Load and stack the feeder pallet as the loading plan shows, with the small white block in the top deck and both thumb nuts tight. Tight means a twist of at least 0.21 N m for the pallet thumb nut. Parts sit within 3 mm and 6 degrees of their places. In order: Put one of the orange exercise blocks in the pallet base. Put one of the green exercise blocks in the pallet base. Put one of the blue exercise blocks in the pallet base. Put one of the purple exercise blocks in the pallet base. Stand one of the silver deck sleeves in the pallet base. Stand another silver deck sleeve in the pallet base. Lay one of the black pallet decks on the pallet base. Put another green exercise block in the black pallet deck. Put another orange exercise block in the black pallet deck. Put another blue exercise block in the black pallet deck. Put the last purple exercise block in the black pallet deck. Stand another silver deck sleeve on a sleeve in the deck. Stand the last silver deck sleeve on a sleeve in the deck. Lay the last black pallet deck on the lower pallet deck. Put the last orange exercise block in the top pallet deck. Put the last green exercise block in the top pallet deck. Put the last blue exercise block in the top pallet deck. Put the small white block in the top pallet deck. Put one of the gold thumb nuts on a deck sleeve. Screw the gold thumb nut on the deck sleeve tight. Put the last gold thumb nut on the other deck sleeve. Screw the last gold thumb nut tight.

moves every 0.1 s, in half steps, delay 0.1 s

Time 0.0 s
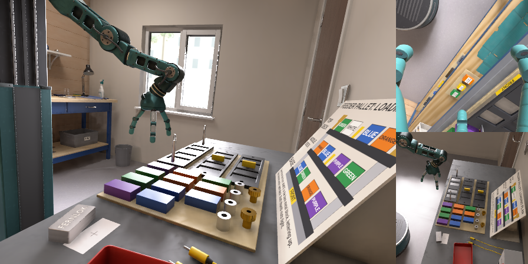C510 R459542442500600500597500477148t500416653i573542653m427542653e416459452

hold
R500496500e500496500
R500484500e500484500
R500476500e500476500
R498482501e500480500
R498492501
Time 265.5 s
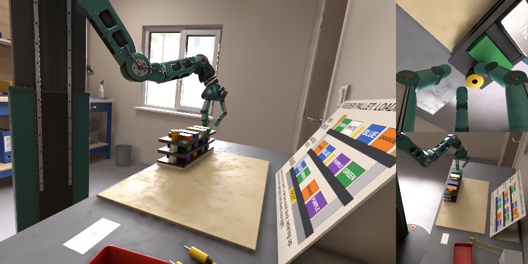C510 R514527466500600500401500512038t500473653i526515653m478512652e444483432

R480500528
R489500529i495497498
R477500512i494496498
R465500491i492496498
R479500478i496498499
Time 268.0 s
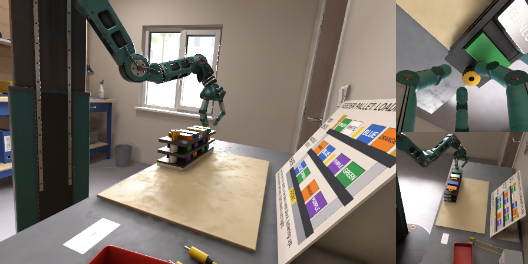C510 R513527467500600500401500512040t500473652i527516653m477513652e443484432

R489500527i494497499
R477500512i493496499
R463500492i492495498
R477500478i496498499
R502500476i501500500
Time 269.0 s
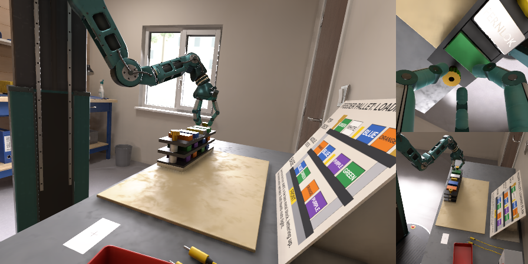C510 R506527462500600500401500512040t500468654i523513652m477514653e437488429

R525500474t500508498
R528500494t500502499
R520500514t500498500
R526500520t500497501
R527500516499498498500m503498499
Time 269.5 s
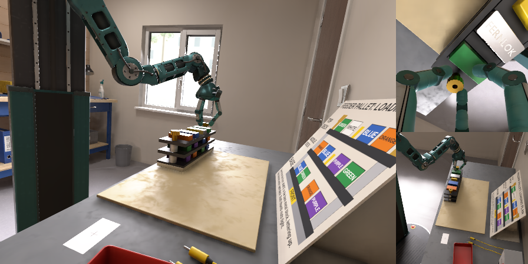C510 R510527461500600500401500511039t500474652i523513652m474515653e439488428

R510500516499488498500m505497498
R489502517500480500500
R485502512502486499500m504498499
Rm501500500
Rm499501501
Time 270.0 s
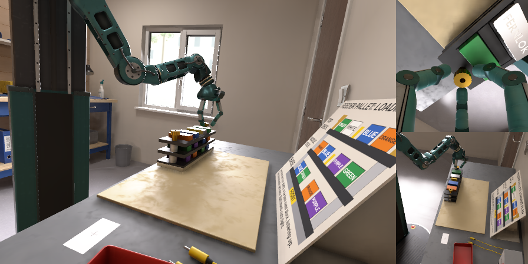C510 R510528465500600500400500501037t500472653i523513652m478513652e440487429

hold
Rt500503500i498499500m502499500
Rt500505500i496498500m505497500
R499502498t500505500
Rt500505500i496498500m504498500
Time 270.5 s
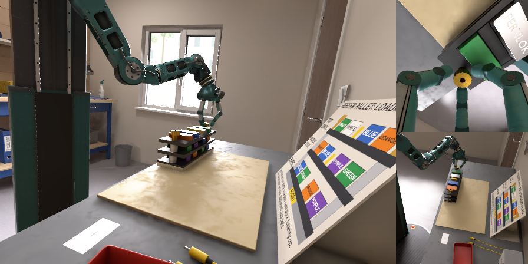C510 R510528465500600500400500501031t500476653i521512652m480512653e439487429

Rt500505500i496498500m505497500
Rt500505500i496498500m501500500
R500500500t500501500i496497500
Rt500505498i495497498m507496497
Rt500513493i484491491m519489490
Rt500519490i478488486m525486485
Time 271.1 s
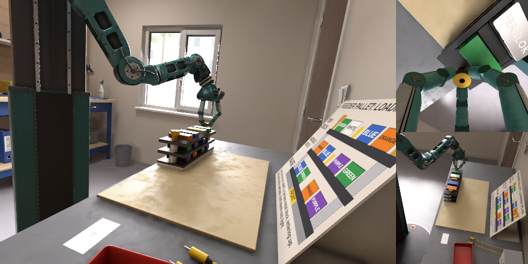C510 R510528465500600500400500501023t500480653i517510653m482510653e439487429

R500500500500502500500m523487486
R500498500500514500500t500517492
R500498500500530500500
R500498500500536500500
R500498500500536500500
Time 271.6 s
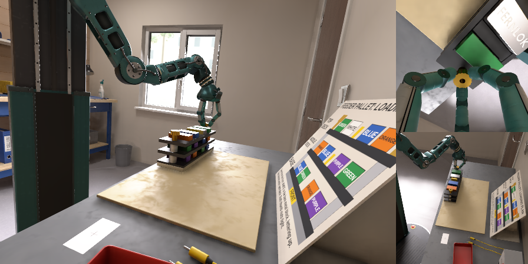C510 R510528465500600500401500516021t500482652i516509652m484510652e440486430

R500498500500538500500t500519490i476486484m524486484
R500498500500538500500t500521489i473485482m527484482
R500498500500536500500t500524487i471483479m530483479
R500498500500536500500
R500498500498538501500t500523487
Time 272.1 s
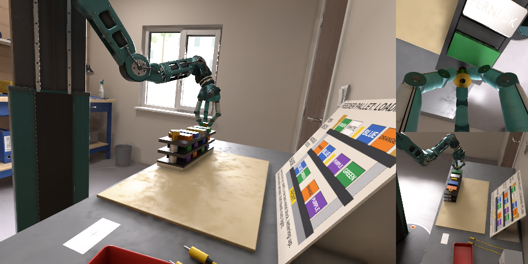C510 R510528465500600501412500548020t500482652i516509652m484509652e442483434

R498498501498538501500
R498498501500538500500
R497498499500538500500
R498498501500538500500
R498498501500536500500
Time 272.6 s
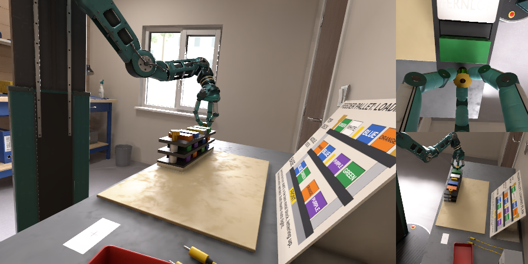C510 R510528465500600500435500576020t500482652i516509652m484509652e446479438

R498498501500536500500m529484480
R498498501500536500500
R498498501500528500500
R498498501500520500500
R498498501500516500500
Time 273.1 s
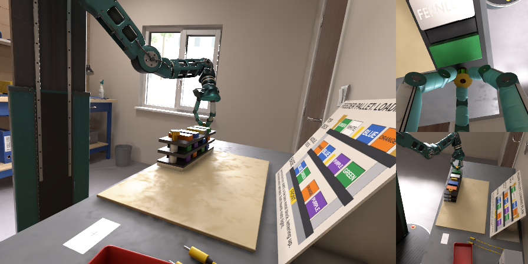C510 R510528464500600500459500591020t500482652i516509652m484509652e450475441

R501498502500514500500
R501498502500514500500
R501498502500512500500
R501498502500508500500
hold
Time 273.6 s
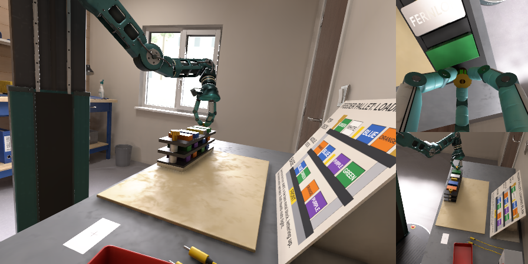C510 R510528464500600500469500595020t500483652i516509652m483510652e452472442

hold
Rt500512494i484491491m516491491
R501496502t500499500i499500500m501500500
Ri501500500m499500500
Rt500499500i501501500m499500500
R503498501t500499499i501501499m499501499
Rt500498499i502501499m498501499
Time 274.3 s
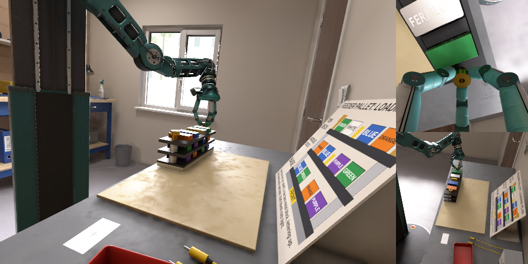C510 R510528465500600500470500595025t500480652i517510653m481511653e452472442

Rt500493500i506503500m495503500
R500500500500482500500t500492500i506504500
R500500500500448500500t500495500i505503500
R497502499500424500500t500499500i502501500
R497500499500418500500
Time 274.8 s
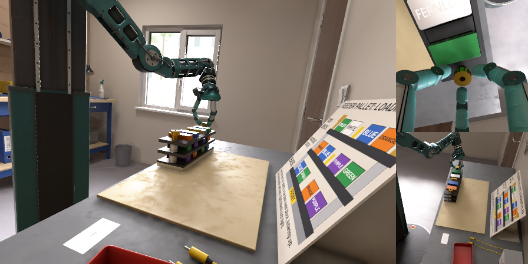C510 R510528465500600500454500589038t500472652i524514652m477513653e450475441

R497500499500418500500
R499500498500416500500
R501502497500416500500
R502500499502418499500
R500500500502436499500
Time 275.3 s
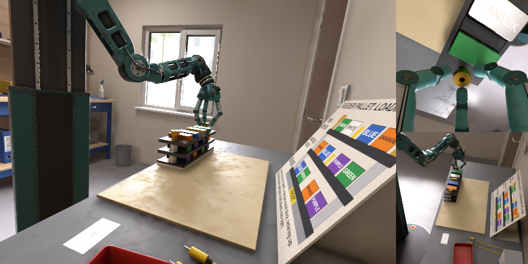C510 R510528465500600500405500530038t500473652i524514652m476514653e441485433

R499500498500468500500
hold
hold
hold
Rt500504501i496498501m505497500
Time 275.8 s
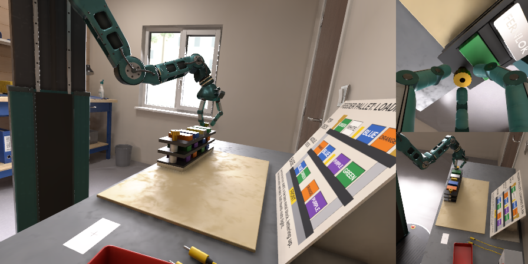C510 R510528465500600500400500501038t500473652i524514652m476514653e440487429

R497502499
Rt500504500i496498500
R500502500t500506500i494497500m505497500
Rt500506500i494497500m505497500
Rt500505500i495497500m501499500
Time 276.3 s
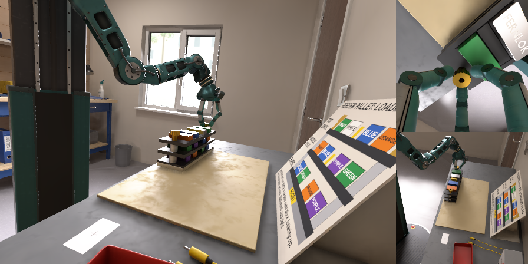C510 R510528465500600500400500501028t500478653i520511653m481511653e439487429

Rt500501499i498499499m502499499
Rt500510495i487493493m514492493
R500500500t500518490i477487485m524486485
R500500500500502500500t500518491
R500498500500516500500
R502498499500530500500
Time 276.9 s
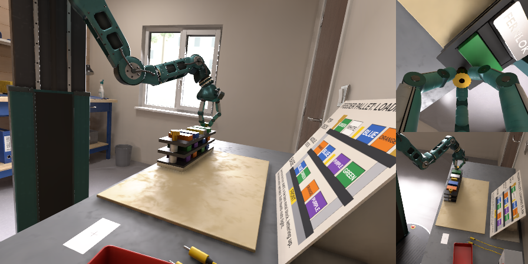C510 R510528465500600500400500502021t500481652i516509652m484509652e439487429

R502498499499536498500t500520490i476486485m525485484
R499498498499536498500t500521489i473485482m528484482
R497498499500528500500t500523487i470483479m530483479
R497498499500518500500i469482478
R497498497500514500500m528484480
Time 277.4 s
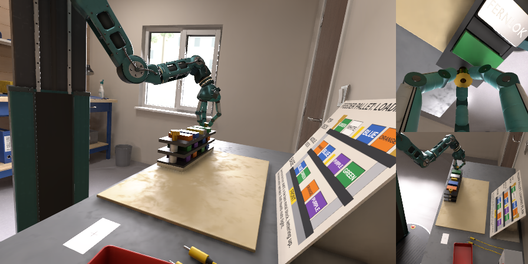C510 R511528465500600500404500529020t500483652i517510652m485509652e441485432

R497498497500514500500
R497498497500514500500
R497498497500514500500
R497498499500516500500
R497498499500516500500
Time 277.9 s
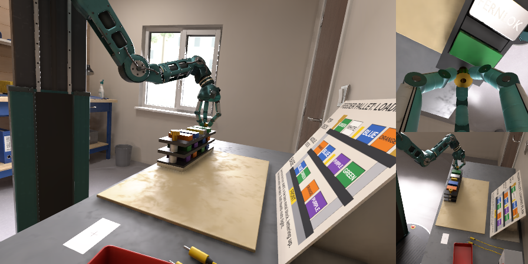C510 R511528465501600500408500540020t500483652i517510652m485509652e442484433

R497498497500514500500
R497498497500514500500
R497498499500514500500
R497498499500516500500
R495498498500516500500
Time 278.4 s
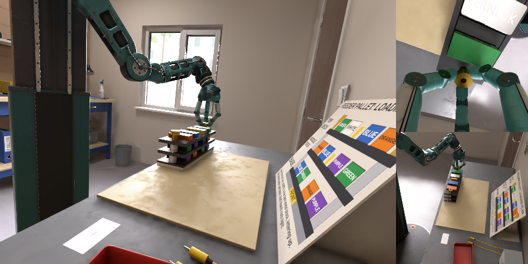C510 R511528465501600500413500550020t500483651i518510653m485509652e443483435

R497498499500500500500t500522488m528485480
Rm529485480
Rm528485481
Rm528486481
Rm529486481
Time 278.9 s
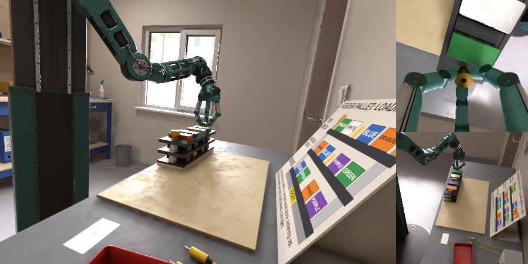C510 R511528465501600500414500552020t500483652i518510653m485509652e443483435

Rt500520489i470482479m527486482
Rt500510495i484491492m514493493
R497496499t500499500i499500500m500500501
Ri501500500m499500500
Rt500499500i501501500m499501500
Rt500499500i501501500m499501499
Rt500498499i502501499m498501499
Rt500493499i505503499m494504499
Rt500492500i504502500
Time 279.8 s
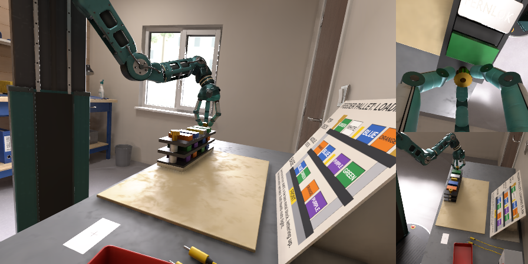C510 R511528465501600500415500552026t500480652i520512653m482510652e443482435

Rt500494501m495503500
Ri501501500
R499488498500502500500t500494501i506503500m494504501
R498472494t500489500i510506500m490506501
R491464474500504500500t500488500i510506500m490506501
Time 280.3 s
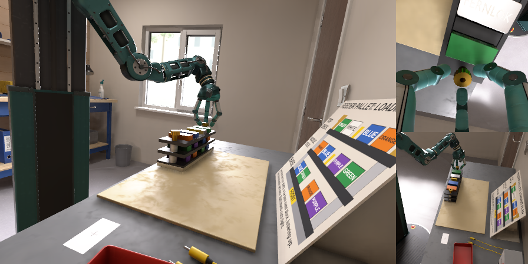C510 R510527465501600500415500553040t500471653i525514653m475514652e443482435

R484466448500506500500m493504500
R476470426500506500500t500497500
R472474408500506500500
R469478401499508503500
R470480398499508503500
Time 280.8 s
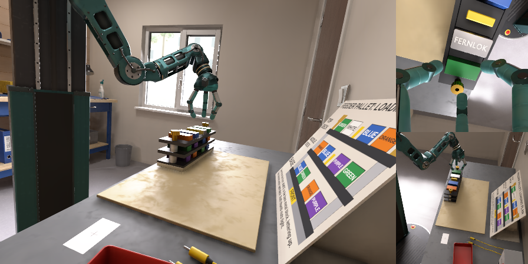C510 R506518449502600501418501557063t500460653i534520653m466520653e439488427

R469482396498506501500
R469484396498508501500
R468486397499508503500
R469486396499508503500
R469486396500508500500
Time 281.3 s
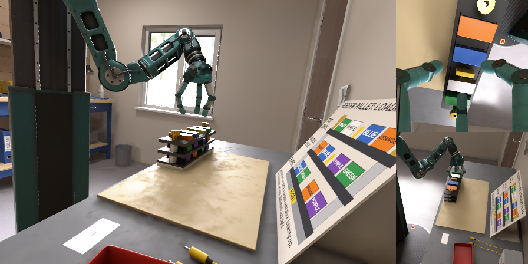C510 R497513421501600501422500563064t500460653i535520653m465520653e432494414

R469488396500508500500
R469488394498508501500
R469488396498508501500
R469488401498508501500
R471490406498506501500
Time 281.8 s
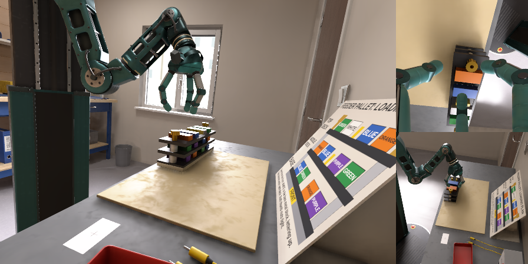C510 R489510392501600501427500569064t500460653i535520653m465520653e427496404

R476492421498506501500
R483494440498506501500
R490496465
R498498488
hold
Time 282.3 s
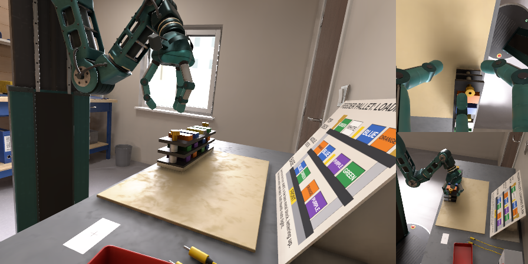C510 R484508373500600500431500572064t500460653i535520653m465520653e426496397

hold
hold
hold
hold
hold
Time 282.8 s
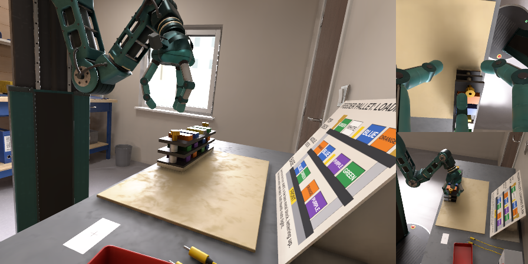C510 R484508373500600500431500572064t500460653i535520653m465520653e426496397

hold
hold
hold
hold
hold
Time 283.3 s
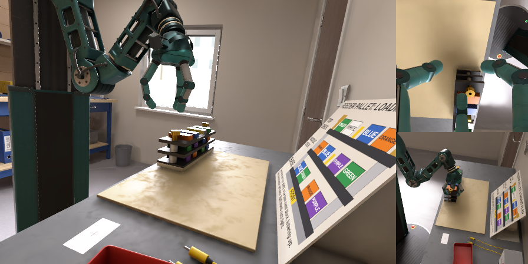C510 R484508373500600500431500572064t500460653i535520653m465520653e426496397

done
